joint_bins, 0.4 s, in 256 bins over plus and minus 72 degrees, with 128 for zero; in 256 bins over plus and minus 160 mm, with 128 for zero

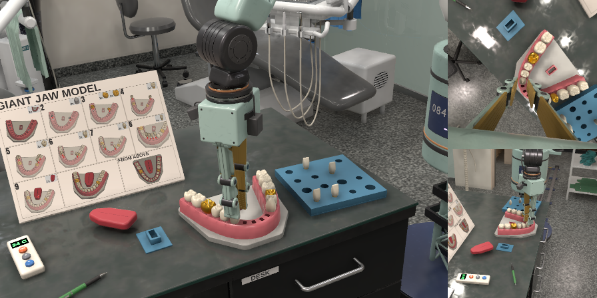R joints -10 51 95 0 34 58, 857 140 95, 1 0 -100, -75 -66 -1, 29. Torso joints 155. Base. Camera 1235 996 689, -35 -83 -45, -91 42 -6

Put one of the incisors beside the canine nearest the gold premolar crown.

127 119 148 127 118 103 42 128 128 128 128
